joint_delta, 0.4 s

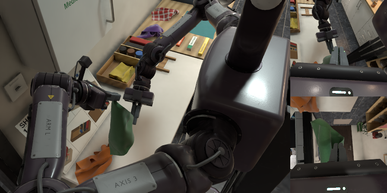R joints 75 59 -107 118 -24 22 47, 353 -15 1003, -13 85 -50, -99 -16 -1, 2. L joints 117 53 -111 115 -42 54 -110, 379 45 1192, -38 -68 -63, -92 34 19, 3. Torso joints 822. Base. Camera 78 494 1781, 27 -61 -74, -91 -41 0

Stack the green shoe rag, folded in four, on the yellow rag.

R520540508533475468518501 L471538513511482480631501 B500500500
